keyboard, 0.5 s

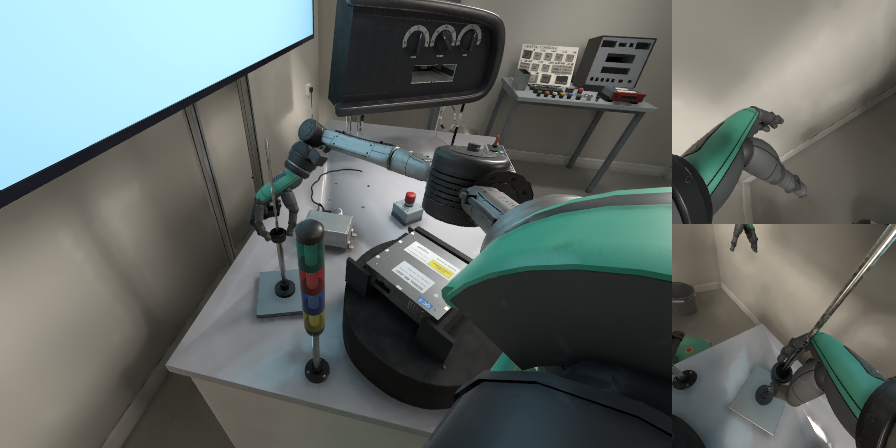R -116 438 499, 8 95 -31, -97 0 -25, 32, tips 15 24 124, 24 71 125, 6 72 125, -10 40 66, -21 40 59. L -497 466 49, 1 100 -1, 97 -1 -23, 96, tips 15 12 123, 21 -106 124, 4 -106 125, -13 -107 122, -28 -104 102. Base. Head -42 38. Camera 1413, 2 64 77, 100 -3 0

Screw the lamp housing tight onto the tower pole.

R> d1 f1 s1 e21 x17 thumb 1 7 -2 index -1 -3 0 middle 0 -3 -1 ring 0 0 -4 little 1 1 -4
